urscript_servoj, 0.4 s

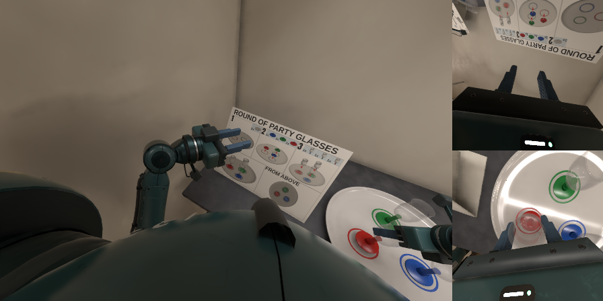R joints 70 102 -103 126 63 -43 24, 315 -418 119, 33 6 -94, 17 -99 0, 53. L joints -3 -2 -6 141 46 -71 149, 401 46 314, 63 -75 -18, 77 64 0, 44. Torso joints 478. Base. Camera 105 18 602, 64 15 -76, 23 -97 0
servoj([1.2237, 1.7748, -1.8044, 2.2003, 1.1052, -0.7501, 0.4244]) # right
rq_move(131) # right
servoj([-0.0534, -0.0312, -0.1038, 2.4542, 0.8005, -1.2429, 2.5970]) # left
rq_move(154) # left
set_torso([0.478])
set_base([0.000, 0.000, 0.0000])

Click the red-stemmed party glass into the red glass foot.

servoj([1.2179, 1.7720, -1.8106, 2.1962, 1.0960, -0.7406, 0.4299]) # right
rq_move(151) # right
